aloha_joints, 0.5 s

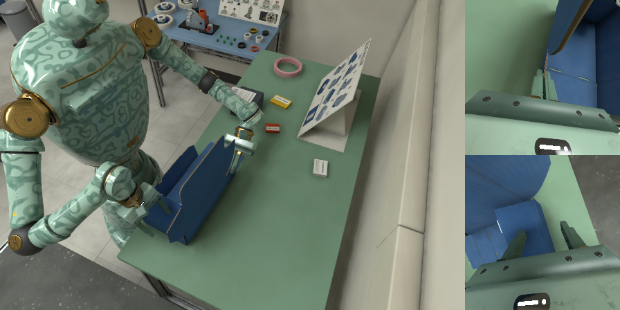R joints 39 43 -31 131 89 -126 -77, 461 -219 900, 41 10 -91, -9 -99 -15, 70. L joints 43 27 -33 89 107 -89 -30, 527 91 837, 6 -77 -64, -100 -10 3, 2. Torso joints 275. Base. Camera 859 -461 1726, -32 54 -78, 87 50 -1
[0.743, 0.478, -0.570, 1.550, 1.872, -1.555, -0.517, 0.02, 0.682, 0.757, -0.549, 2.294, 1.551, -2.199, -1.337, 0.63, 0.275, 0.000, 0.000, 0.000]

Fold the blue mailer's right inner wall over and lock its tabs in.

[0.741, 0.474, -0.570, 1.544, 1.873, -1.554, -0.524, 0.00, 0.642, 0.822, -0.466, 2.276, 1.645, -2.114, -1.215, 0.63, 0.275, 0.000, 0.000, 0.000]
